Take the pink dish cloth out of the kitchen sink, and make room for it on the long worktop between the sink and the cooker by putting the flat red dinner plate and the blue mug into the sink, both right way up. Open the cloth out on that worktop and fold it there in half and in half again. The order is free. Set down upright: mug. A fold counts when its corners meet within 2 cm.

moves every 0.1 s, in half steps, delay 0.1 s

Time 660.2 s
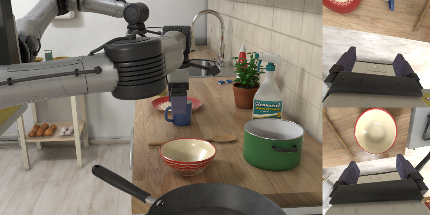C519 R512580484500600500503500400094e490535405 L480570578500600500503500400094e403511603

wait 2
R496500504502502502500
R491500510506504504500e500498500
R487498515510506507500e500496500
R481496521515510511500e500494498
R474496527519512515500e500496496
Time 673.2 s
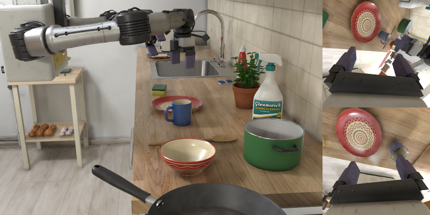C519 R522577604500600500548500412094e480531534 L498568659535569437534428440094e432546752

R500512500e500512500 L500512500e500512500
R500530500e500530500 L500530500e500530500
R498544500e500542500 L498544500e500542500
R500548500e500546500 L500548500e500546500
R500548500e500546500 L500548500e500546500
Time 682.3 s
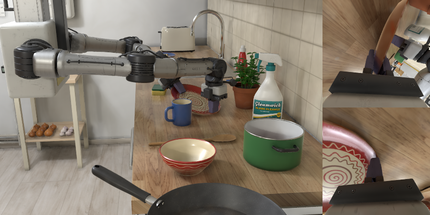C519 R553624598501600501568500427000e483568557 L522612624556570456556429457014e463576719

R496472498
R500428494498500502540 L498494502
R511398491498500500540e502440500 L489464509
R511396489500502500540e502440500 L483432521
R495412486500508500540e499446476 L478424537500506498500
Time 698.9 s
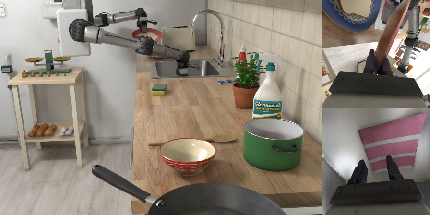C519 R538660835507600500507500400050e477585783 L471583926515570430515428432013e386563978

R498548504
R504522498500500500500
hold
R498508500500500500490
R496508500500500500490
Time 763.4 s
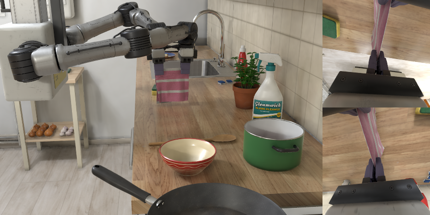C519 R526592636496600500492500600004e479549571 L499592633504600500507500400005e463533707

hold
hold
hold
R503524480512500501500 L499522480514500501500
R504546458526500502500 L500544458526500502500
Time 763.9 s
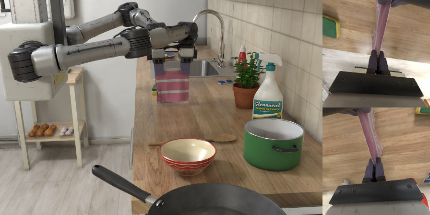C519 R526593636496600501492499600004e479549571 L499593633504600501508501400005e463533707

R506548438530500504500 L504548440530500502500
R506540438530500504500 L504540438530500502500
R507538442528500502500e502536398 L504538440528500502500
R507538442528500502500 L501540442528500502500
R506542440528500502500 L501542442528500502500
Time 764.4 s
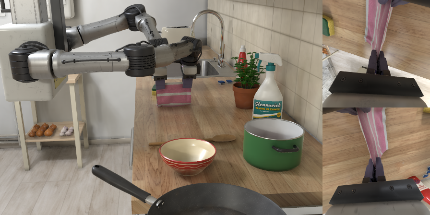C519 R528605620494596527492473596004e483559544 L500605618502596528507528404005e473535681

R505546444530502502500 L501546444528500504500
R505550448530502502500 L501548446528500504500e508534392
R505550448528500502500 L501548446528500502500e500536392
R505546448526500502500 L503548446526500502500e494542395
R505544448526500502500 L503544448524500501500
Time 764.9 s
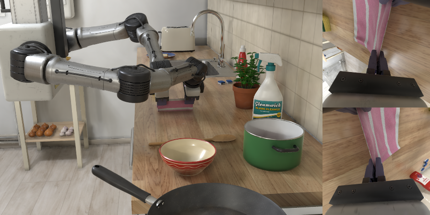C519 R529617606492586551493449586004e479573522 L501617603500586552507552415005e476544653

R507532454520500501500 L501532454518500501500
R504520464512500501524 L500520462512502501523
R505506480 L501506478
R504496492 L500498492
hold
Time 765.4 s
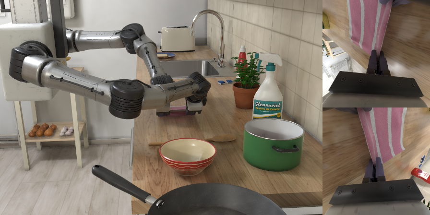C519 R529623596491579561493438579004e474582512 L501623594500579562506562421005e473553634

hold
hold
hold
hold
hold
R501478482498500500500 L501476482498498500500
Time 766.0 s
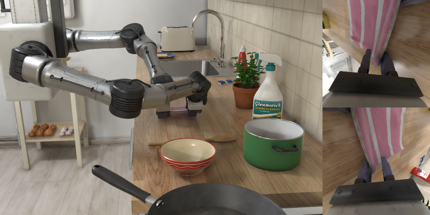C519 R530623596491579561493438579028e474582512 L501623594500579562506562421028e473553634

R502456466494500500500 L502454466494498500500
R504448458488502499500e499458478 L502450468486500499500
R504454462482502499500e501452484 L499458484480502499500
R502458466474502500500e504450494 L496466502472500500500
R500462468470502500540e506448500 L493472510468500502500
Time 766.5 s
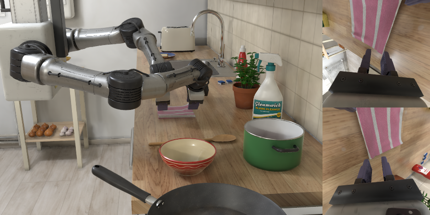C519 R530612587492585552494448585028e474574508 L501612588500586551506551414028e473547635

R498464470470506500540 L493476516466500502500
R494468472472512500540 L493476520464500502540
R491478479480520503540 L492472534468500502540
R493486488486528503533 L491470552472500500540e500478600
R495488490488532505500 L494470572478500501540e491474610
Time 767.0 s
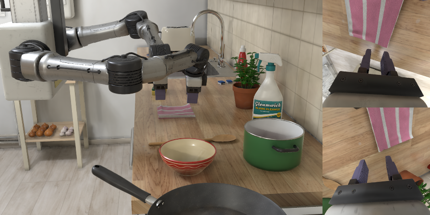C519 R529603580496595531506469595051e474562507 L499604595499598522505522403031e476541657

R495486490490532505500 L495470588482500501535
R495486488490532503500e496472494 L496470596484500499500
R491488487490532503500e496472494 L496472596486500499500
R491488487490532503500e496482494 L497474592486500499500
R491488487490532503500e498484498 L497476584488500499500
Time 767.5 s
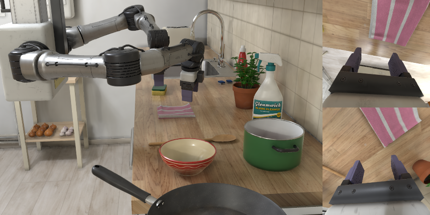C519 R527600577500598522537480591070e474556505 L498596619500600505505505400070e471536689

R491486487488532503500 L497484552492500500500
R489486485488532503500 L499494520
R491486485490532505500
R491486485490532505500
R489486489490532503500 L500500500
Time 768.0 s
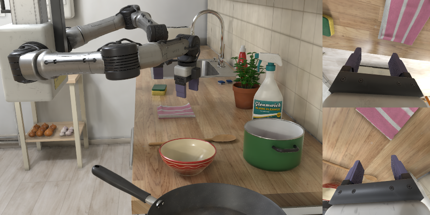C519 R525596573502599511564491576070e473551504 L497594629500600500505500400070e466536703

R489486489488532503500
R491486487488530503500
R493488490490528503500
R494494492494518504500
R496498498498508502500
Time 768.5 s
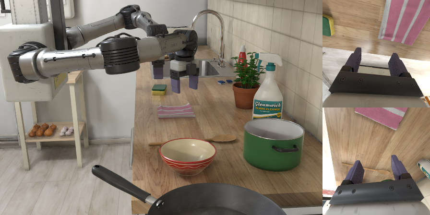C519 R522593570500600500583500556070e472547505 L497593629500600500505500400070e466536703

R498500500500502500500
hold
hold
L498516498501500486500
L496530494502500470500
R500500500 L492534494502500464500
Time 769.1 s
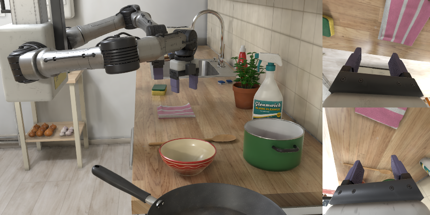C519 R522592570500600500584500555070e472547505 L497595628505600500505500400070e466536703

L492532494502500464500
L494534494502500464500e504496492
L494534492502500464500
L492532492500500466500
L492532494502500466500
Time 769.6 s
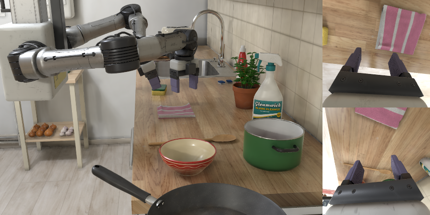C519 R522592570500600500584500555070e472547505 L496604626538592503505501400070e467536702

L494530494502500464500
L494530492502500464500
L494528494502500464500e518526469
L492528494502500464500e518528463
L492528494502500466500e518538461
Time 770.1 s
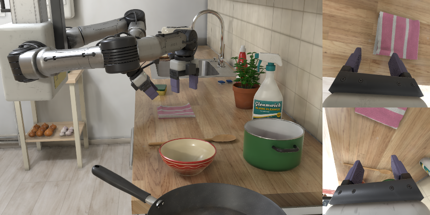C519 R522592570500600500584500555070e472547505 L494613625567574504506500400070e471543696

L492526494502500470500e518536467
L494516496501500480500
L498506498501500490500
hold
hold
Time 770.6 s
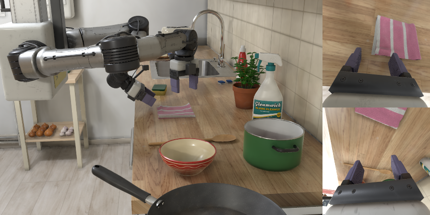C519 R522592570500600500584500555070e472546505 L492618623582557505506500400070e474550688

hold
R493522518500514500524
R486544535500530500500
R481552545500534500500
R481550545500534500500e513516525
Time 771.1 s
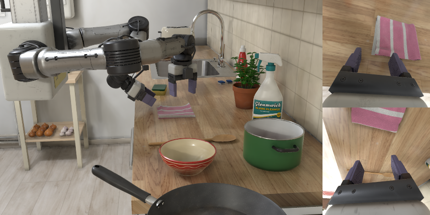C519 R520599575500600500591500542070e473549507 L492618623582557505506500400070e474550688

R483550543500534500500e512514527
R484550541500534500500
R486552539500534500500 L500500500
R486554535500530500500
R491556523500518500500
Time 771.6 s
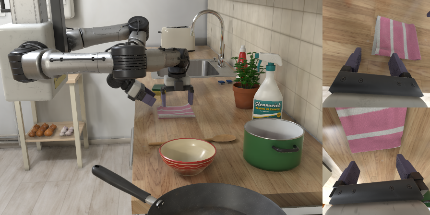C519 R515613586500600500599500511094e477554514 L492618623582557505506500400070e474550688

R495554514
R500540500
R500522494
R501512490
R501512490
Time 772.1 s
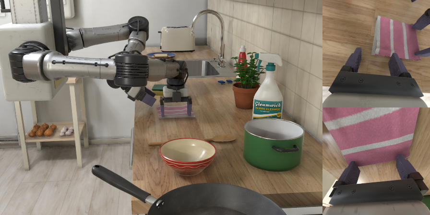C519 R514624588500600500600500506094e478561517 L492618623582557505506500400070e474550688

R501510490
R501508488
hold
hold
R500500500
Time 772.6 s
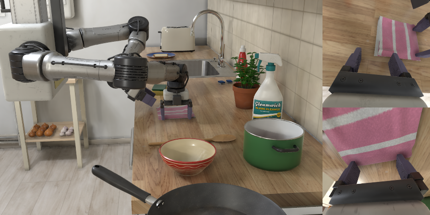C519 R515626585500600500600500506094e478562515 L492618623582557505506500400070e474550688

Re500494500
hold
hold
hold
hold
R500504500
